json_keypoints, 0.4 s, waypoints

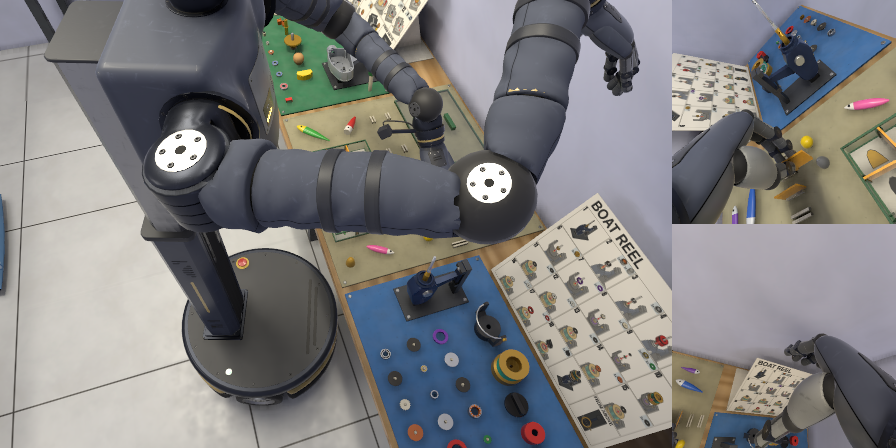R 592 -8 1305, 0 0 -100, 100 0 0, 96, tips 15 -12 123, 21 106 124, 4 106 125, -13 107 122, -28 104 102. L 466 76 870, 8 1 -100, -31 95 -1, 0, tips 15 -41 124, 24 -54 125, 5 -54 125, -10 -40 60, -21 -40 54. Base. Camera 225 -563 1764, 2 53 -85, 100 1 3
{"right": {"points": [591.8, -8.2, 1424.6, 533.7, -8.2, 1304.6, 649.7, -8.2, 1304.5], "thumb": [14.9, -12.0, 123.1], "index": [21.1, 105.6, 124.2], "middle": [3.9, 106.2, 125.3], "ring": [-12.5, 106.7, 121.6], "little": [-28.2, 104.4, 102.2]}, "left": {"points": [456.8, 75.0, 990.0, 462.9, 85.7, 870.2, 469.2, 66.7, 870.5], "thumb": [14.7, -41.4, 124.4], "index": [24.1, -54.2, 125.0], "middle": [5.5, -54.3, 125.2], "ring": [-9.5, -40.0, 59.7], "little": [-21.3, -40.4, 54.0]}, "base": [0.0, 0.0, 0.000]}

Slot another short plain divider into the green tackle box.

{"right": {"points": [591.4, -8.6, 1423.6, 533.5, -8.6, 1303.6, 649.5, -8.6, 1303.6]}, "left": {"points": [356.1, 119.0, 977.8, 369.6, 129.9, 858.6, 375.7, 110.8, 859.3], "thumb": [16.7, -55.6, 119.3], "index": [22.1, -48.4, 123.0], "middle": [5.2, -47.4, 121.9], "ring": [-10.0, -41.3, 57.0], "little": [-21.4, -41.7, 51.4]}, "base": [-0.1, 0.0, 0.000]}
